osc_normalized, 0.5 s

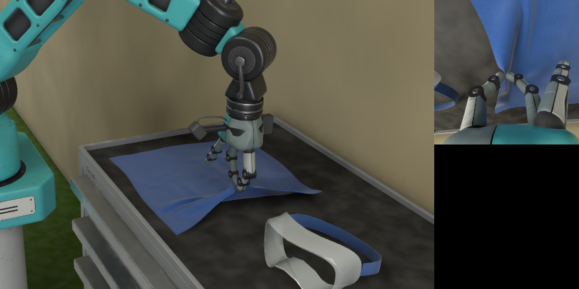R 364 -414 1009, 0 3 -100, 6 100 2, 0, tips 0 -10 122, 19 79 115, 0 4 124, -19 79 115. Camera -180 -1261 1528, 46 79 -41, 87 -49 5

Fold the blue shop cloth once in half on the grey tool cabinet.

[0.004, 0.045, 0.048, 0.000, 0.000, 0.000, 1.00, 0.000, 0.000, 0.000, 0.000, 0.000, 0.000, 0.000, 0.000, 0.000, 0.000, 0.000, 0.000]
